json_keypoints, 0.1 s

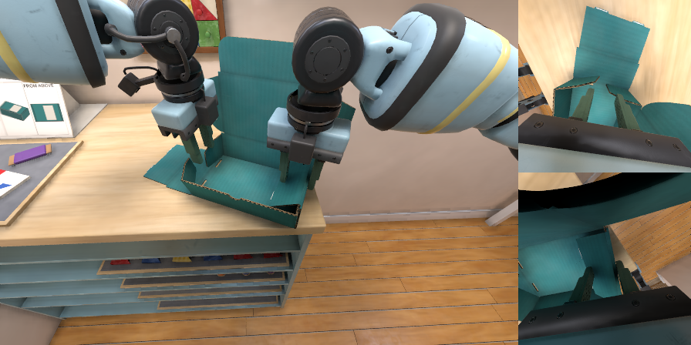R 480 -88 907, 0 0 -100, -40 -92 0, 41. L 556 94 921, 7 -3 -100, 93 -37 8, 38. Base. Head -3 46. Camera 232 -4 1182, 70 -4 -72, -5 -100 0
{"right": {"points": [479.5, -88.2, 1027.5, 491.7, -60.4, 907.5, 467.6, -116.0, 907.4]}, "left": {"points": [547.4, 96.7, 1040.2, 583.1, 82.9, 922.8, 529.3, 104.5, 918.3]}, "base": [0.0, 0.0, 0.000], "head": [-0.051, 0.800]}

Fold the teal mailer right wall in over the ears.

{"right": {"points": [478.6, -88.8, 1018.5, 489.8, -64.1, 898.2, 467.4, -115.9, 898.7]}, "left": {"points": [548.1, 96.5, 1039.5, 583.5, 82.8, 922.0, 529.8, 104.4, 917.7]}, "base": [0.0, 0.2, 0.000]}
